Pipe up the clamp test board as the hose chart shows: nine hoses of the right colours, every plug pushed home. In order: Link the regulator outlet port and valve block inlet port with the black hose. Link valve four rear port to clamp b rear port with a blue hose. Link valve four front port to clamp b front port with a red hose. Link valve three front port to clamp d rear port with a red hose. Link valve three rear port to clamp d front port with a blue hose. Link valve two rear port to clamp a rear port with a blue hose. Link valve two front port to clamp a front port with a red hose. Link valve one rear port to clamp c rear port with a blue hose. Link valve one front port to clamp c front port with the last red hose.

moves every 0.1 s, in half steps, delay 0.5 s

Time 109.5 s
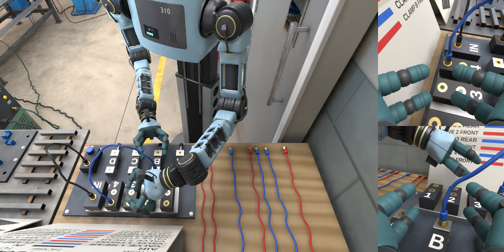C550 R458657354523501403403493477061t519462631i519539631m481539631r481461631e430642483 L445654314412546486483496598022t519519609i519481609m481481609r481519609e530639389

R513498536504492498500 L570516532520446472500
R517500534506492499500 L572518541517444475500
R521502532506492499500 L574518548518442478500
R526502528506490499500 L573520556518442481500
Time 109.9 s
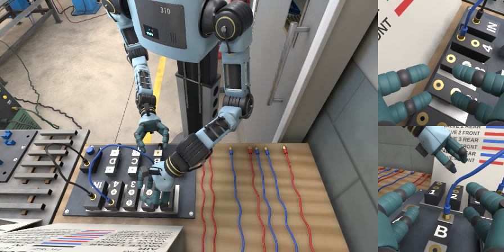C550 R459655361525503403403494475061t519462631i519539631m481539631r481461631e427641488 L458655315433569473458495590022t519519609i519481609m481481609r481519609e535640391

R530504526506488499500 L573520564519442484500
R534504524507488497500 L572522575518442485500
R538506522507486497500 L570522584519444487500
R544506517507486497500 L568524595524446487500
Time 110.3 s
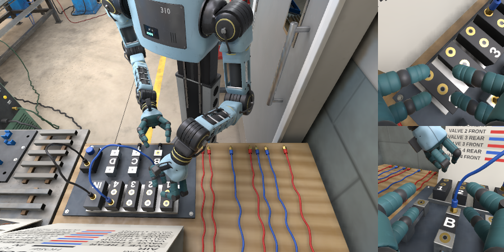C550 R461655366528505404404495471061t519462631i519539631m481539631r481461631e423640492 L469657318453581464434495575022t519519609i519481609m481481609r481519609e536641397

R548506515506484499500 L564524604529450486500
R552504510504484498500 L558528609535458488500
R555502509502482497500 L549532611541466490500
R552498510498482496500 L539538604545476492500e493490549
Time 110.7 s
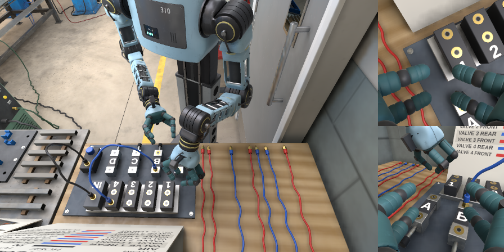C550 R466656371535509407406497465061t519462631i519539631m481539631r481461631e419639493 L484661329477589460411497545022t519519609i519481609m481481609r481519609e537642409

R548494512493484495500 L530544590545484495500e493492534
R538490515491488496500 L518550569540492496500
R530486516489490495500 L509554546528496498500
R520488517489494495500 L503546527518498498500
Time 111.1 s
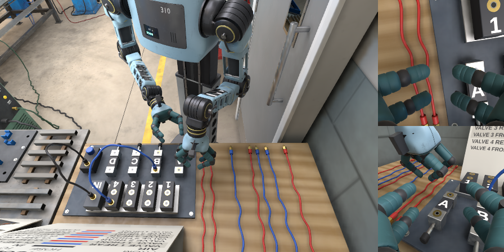C550 R473657374541512410409499458061t519462631i519539631m481539631r481461631e416640490 L494664343492594467402498519022t519519609i519481609m481481609r481519609e536641423

L501528513
hold
hold
hold
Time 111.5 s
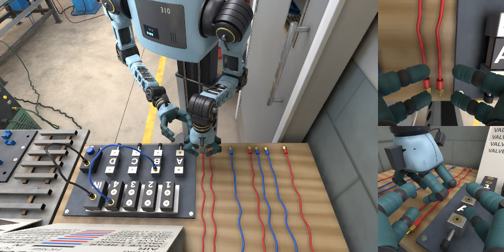C550 R483656376551508414414501449061t519462631i519539631m481539631r481461631e416641487 L501672362499600492400500504022t519519609i519481609m481481609r481519609e536639431

hold
hold
R500500500
hold
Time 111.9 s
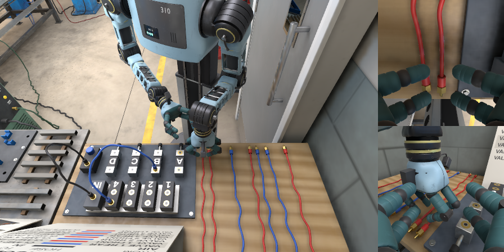C550 R485655378553503415415500447061t519462631i519539631m481539631r481461631e417641489 L502678365500600500400500503022t519519609i519481609m481481609r481519609e535639432

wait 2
R500498500 L496506502t500498499i500502499m500502499r500498499
L495514504t500494496i500509495m500509495r500491495
L494526505t500497499i500504498m500504498r500496498
L494532505t500494497i500510495m500509495r500490495
L497534505t500501503i500498503m500497503r500502503
L498530503t500502502r500503503
L500524503
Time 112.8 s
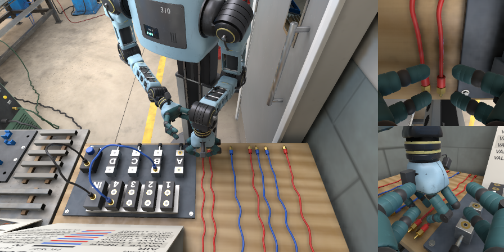C550 R485655377553503415415500447061t519462631i519539631m481539631r481461631e417641489 L502678365500600500400500503020t519518609i519482609m481482608r481518609e535639432

L500520500
L502514501
L503514500t500501501
L504514501500498500500
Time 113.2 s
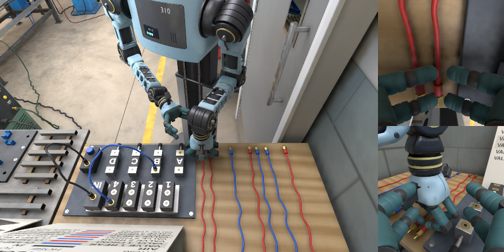C550 R485655377553503415415500447061t519462631i519539631m481539631r481461631e417641488 L501684366500600500400500503010t519514608i519488607m481487606r481512607e535639433

L507514500t500502502m500498503r500502502
L512512501m500496504r500503503
L517512500t500503503
L520512499m500494506r500503503
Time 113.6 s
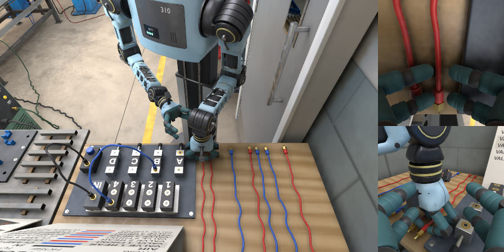C550 R485655377553503415415500447061t519462631i519539631m481539631r481461631e417641488 L501686366500600500400500503014t519515608i519484609m481485608r481515608e535638433

L520514499m500492507r500503502
L514512500m500492507
Lm500491507
Lt500500501m500490508
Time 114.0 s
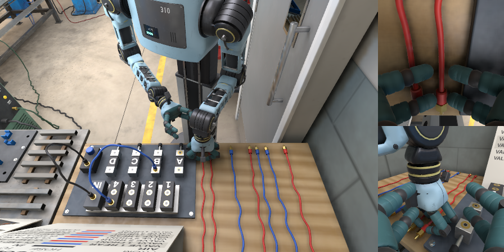C550 R485655378553503415415500447061t519462631i519539631m481539631r481461631e417641488 L501687366500600500400500502014t519515608i519484609m481488606r481515608e535638434

Lm500489509r500500501
Lm500488509
Lt500499500m500487509r500499500
Lt500507500i500493500m500479508r500506500
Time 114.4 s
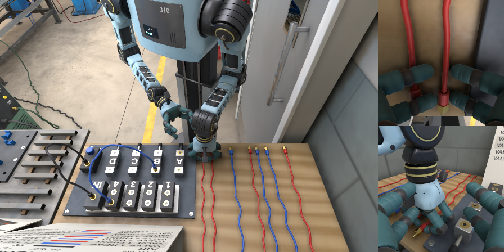C550 R485655378553503415415500447061t519462631i519539631m481539631r481461631e417641488 L503687366500600500400500502017t519517610i519484609m481488606r481518610e536638434

Lt500508500m500477508r500507500
Lt500508500m500477507r500508500
Lt500506501m500482505
Li500498500
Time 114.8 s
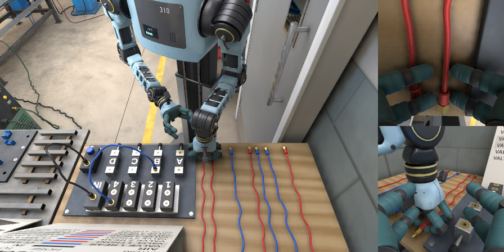C550 R485655378553503415415500447061t519462631i519539631m481539631r481461631e417641488 L503687366501600500400501502016t519517610i519484609m481487606r481518610e536638434

Lt500502500i500500499m500492503r500501500
Lt500497499i500504498m500503499r500495498
Lt500494497i500508496m500508496r500491496
Lt500492497i500510495m500511495r500489495
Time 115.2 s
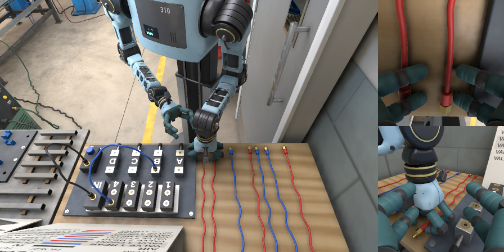C550 R485655378553503415415500447061t519462631i519539631m481539631r481461631e417641488 L504687366501600500400501502027t519523609i519479609m481476609r481522609e536638434

Li500506497
Lt500502502i500493503m500496503r500506503
Lt500504503
Lt500505503i500492504
Lt500507504i500493503m500493503r500506503
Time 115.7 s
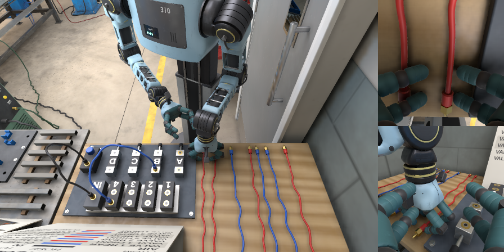C550 R486655377553503415415500447061t519462631i519539631m481539631r481461631e417641488 L504687366500600500400500502025t518522607i519481607m481477607r481520607e536638434

Lt500508504i500494503m500493503r500506503
Lt500508504i500493503m500493503r500506503
Lt500508504i500494503m500494503r500506503
Li500494502m500494503
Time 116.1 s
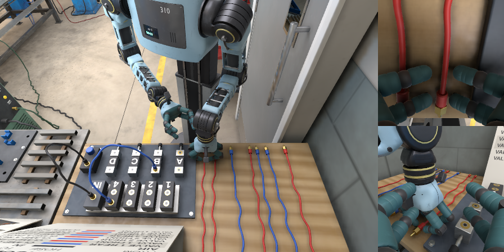C550 R485655377553503415415500447061t519462631i519539631m481539631r481461631e417641488 L504688366499600499400500502022t519520607i519481607m481481607r481519607e537638435

Li500495502r500505502
Lt500506503i500495502m500495503r500505502
hold
Li500495502
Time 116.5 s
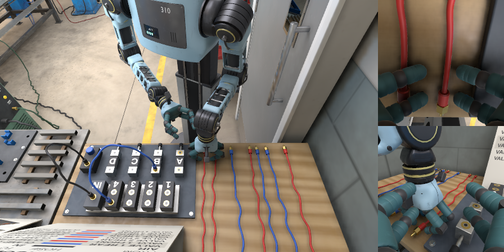C550 R486655378553503415415500447061t519462631i519539631m481539631r481461631e417641488 L505687366500600499400500502029t518523608i519478608m481477608r481522608e537637435

Li500495502m500495503r500505502
Li500495503r500505503
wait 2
Lt501506503m500495503
Lt501499502i500502501m500502502r500498501
Lt500496500i500504500m500504500r500496500
hold
Li500504499m500504499r500496499
Lt500495500i500505500m500505500r500495500
Lt500495500i500505500r500495500
Lm500504501
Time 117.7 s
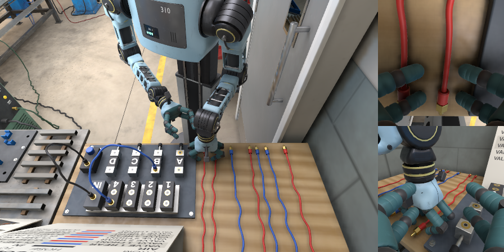C550 R485655378553503415415500447061t519462631i519539631m481539631r481461631e417641488 L504687366499600499400499502034t519525610i519475610m481475610r481525610e537638435

Lt500496501i500504501m500504501r500496501
Lt500496501i500504501m500504501r500496501
Lt500496501i500504501m500504501r500496501
Lt500496501i500504501m500504501r500496501
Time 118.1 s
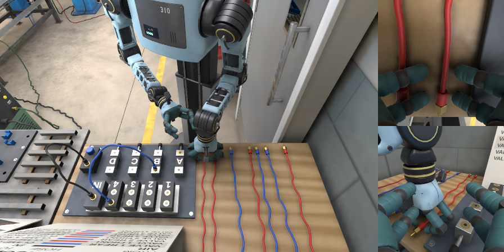C550 R485655378553503415415500447061t519462631i519539631m481539631r481461631e417641488 L504687366500600500400500502023t518520609i519480608m481480608r481520608e536638435

Lt500496501i500504501m500504501r500496501
Lt500496501i500504501m500499501r500501501
Lt500496501i500504501
Lt500496501i500504501
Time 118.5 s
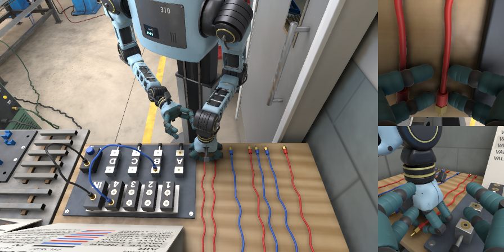C550 R485655378553503415415500447061t519462631i519539631m481539631r481461631e417641488 L504687366500600500400500502013t518514608i519485608m481485608r481515608e536638435

Lt500496501i500504501
Lt501498499i500504498m500504498r500496498
Lt501496497i500509494m500509495r500491495
Lt501493494i500513490m500513491r500487491
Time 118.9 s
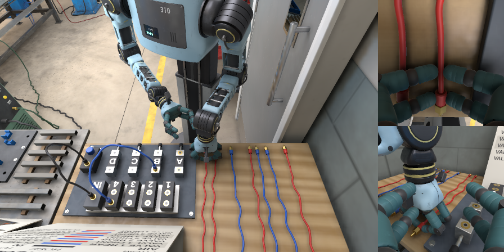C550 R485655378553503415415500447061t519462631i519539631m481539631r481461631e417641488 L504687366500600500400500502004t518510608i519490608m481487608r481513608e536638435

hold
Lm500511493
Li500511492r500489493
hold
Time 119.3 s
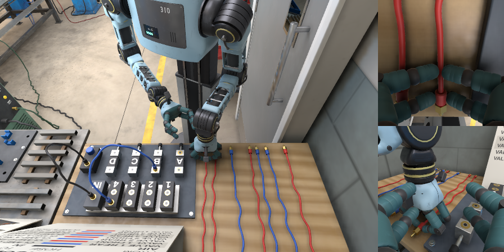C550 R485655378553503415415500447061t519462631i519539631m481539631r481461631e417641488 L504687366500600499400500502002t518508609i519490609m481486609r481514609e537637435

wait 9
L502488494e506502492
L502468487500502500500
L504446466497504500500
L508432447492508501500
L514422424484514501500
L519418408479520502500
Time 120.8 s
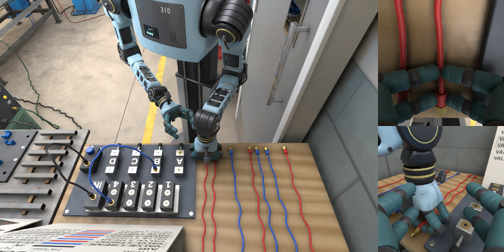C550 R485655377553503415415500447061t519462631i519539631m481539631r481461631e417641488 L504687366500600500400500502000t519508607i519491608m481489607r481512607e537638435

L524412400473526503500
L529410400468532504500e530504426
L531408407464534506500e537498438
L531406414463536508500e538494446
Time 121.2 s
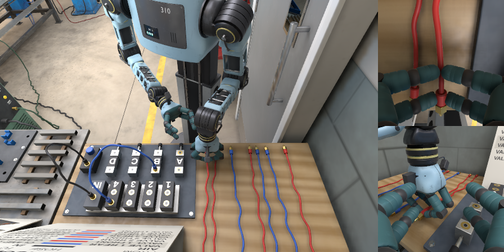C550 R485655377553503415415500447061t519462631i519539631m481539631r481461631e417641488 L505679359499600497400499505001t519508607i519491608m481489608r481512608e537639430

L530404423463538511500
L530404430462540512500
L529402438462542512500
L529400445462542512500
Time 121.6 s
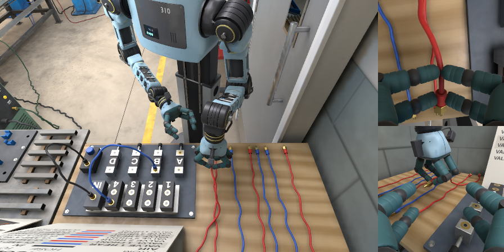C550 R485655377553503415415500447061t519462631i519539631m481539631r481461631e417641488 L509666344496599484402499518001t519508607i519491608m481489608r481512608e539641417

L528400454462542512500
L528400461461544514500e525488468
R499500502 L525402468461542514500e541480473
L522406476464542513500e544478472
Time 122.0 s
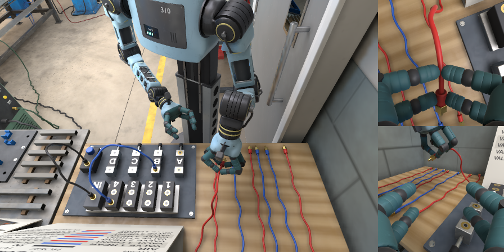C550 R486655377553503415415500447061t519462631i519539631m481539631r481461631e417641488 L515647328483592464409500542000t519508607i519491608m481489608r481512608e545640408

L519412484468538511500e533480474
L517420490470536511500e520484472
L513428495473534510500e522484479
L510432500473532510500i500512491e529482484
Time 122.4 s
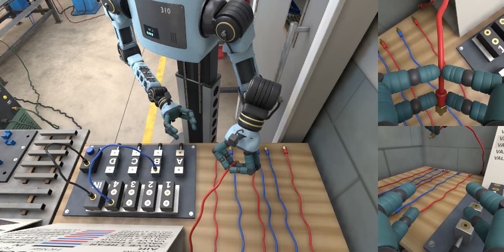C550 R486655377553503415415500447061t519462631i519539631m481539631r481461631e417641488 L518632320468582452421504561000t519508607i519491608m481489608r481512608e549638402

L509432501475530512500e527482482
L507432505475530512500
L504432508473532510500
L502432514473534508500
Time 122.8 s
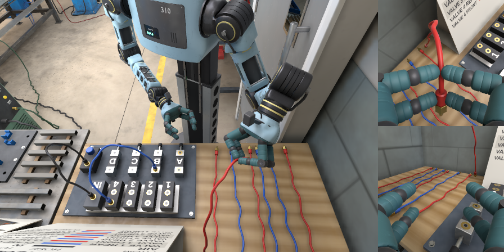C550 R486655377553503415415500447061t519462631i519539631m481539631r481461631e417641488 L522615316449568447439514578000t519508607i519491608m481489608r481512608e555635397

L498430520471536509500e518480481
L494426525470540511500e523478482
L489426534468542511500
L484426540468544511500
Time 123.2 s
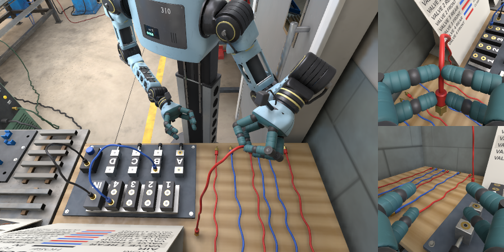C550 R486655377553503415415500447061t519462631i519539631m481539631r481461631e417641488 L523605316437558448451522584000t519508607i519491609m481489608r481512608e559632393

L478430545469544510500e515480479
L472438546471544509500e519480484
L468448549474544509500e513484485
L465456549477542508500
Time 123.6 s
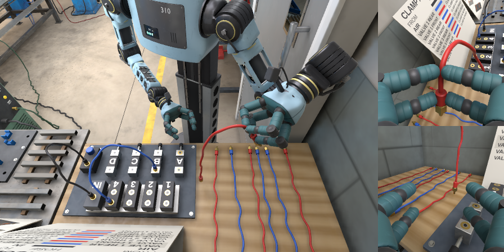C550 R485655377553503415415500447061t519462631i519539631m481539631r481461631e417641488 L523591319422544456471536589000t519508607i519491609m481489608r481512608e562629389

L464464548480538508500
L463470545483536507500
L464476541487532505500
L466482537489530505500
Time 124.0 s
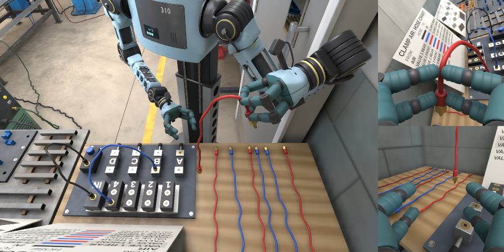C550 R485655377553503415415500447061t519462631i519539631m481539631r481461631e417641488 L520580326411534468488549586001t519508607i519491609m481489608r481512608e564625385

L471486534492524504500
L475490529495522504500
L476490527495520504500
L478492524495518504500
